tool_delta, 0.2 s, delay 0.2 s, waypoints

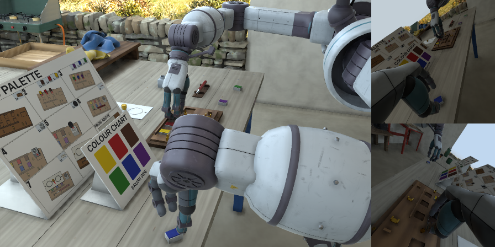R -30 495 993, 0 100 0, -36 0 -93, 20, tips 21 36 153, 30 75 155, 6 77 154. L -24 479 502, 0 100 0, 46 0 -89, 39, tips 21 -28 153, 30 -88 154, 5 -88 154. Base. Camera 540, 0 48 88, 100 1 0

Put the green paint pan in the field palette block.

R500501479500500500515t501494500i500511500m500508500 L500500500500500500501t500499500i500500500m500500500 B500500500
